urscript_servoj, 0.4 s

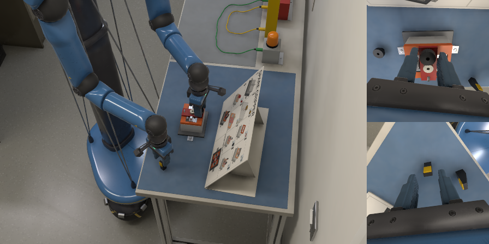R joints -6 1 92 0 -93 -80, 438 -179 75, 0 0 -100, -100 6 0, 38. L joints -23 2 97 0 -98 -138, 418 74 106, 0 0 -100, 32 -95 0, 36. Torso joints 818. Base. Camera 1197 -787 1682, -41 40 -82, 75 65 -6
servoj([-0.1034, 0.0110, 1.6103, -0.0010, -1.6250, -1.4025]) # right
rq_move(151) # right
servoj([-0.3981, 0.0267, 1.6909, -0.0019, -1.7184, -2.4142]) # left
rq_move(156) # left
set_torso([0.818])
set_base([0.000, 0.000, 0.0000])

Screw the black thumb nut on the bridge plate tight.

servoj([-0.3963, 0.0281, 1.6870, -0.0001, -1.7166, -1.4593]) # left
set_base([0.000, 0.000, 0.0001])
